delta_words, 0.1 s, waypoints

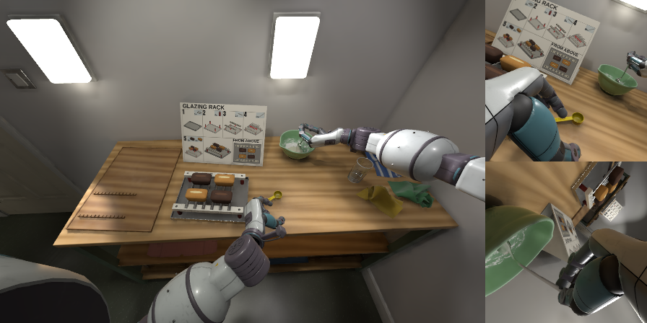R 293 530 710, -42 4 91, -87 28 -41, 0, tips 20 49 152, 32 66 154, 7 65 154. L 113 604 321, 67 64 38, 49 0 -87, 30, tips 21 -23 153, 22 -93 154, 9 -54 93. Base. Camera 726, 0 73 68, 100 0 0

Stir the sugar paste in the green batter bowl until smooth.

R left 6 up 1 away 17 tipright 1t507531486i497484493m500483490 L up 1 tipaway 0 open 1t500501500i500501500m500500499 B500500499
